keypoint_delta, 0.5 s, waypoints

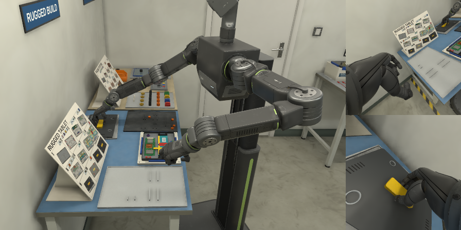R -418 845 1507, 0 100 0, -99 0 -14, 26, tips 14 20 104, 17 58 105, 3 58 105, -11 57 102, -23 53 92. L 24 569 772, 4 95 31, 99 0 -13, 26, tips 13 -13 90, 13 -66 92, 6 -36 62, -8 -34 55, -18 -32 50. Base. Camera 875, 1 46 89, 100 -3 0

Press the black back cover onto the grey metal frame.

R501453499486500498515500502t501535484i500479493m501489496r500495499l500500500 L500500500496500500505500499i500501500m500500500r500499499l500499500 B500500500
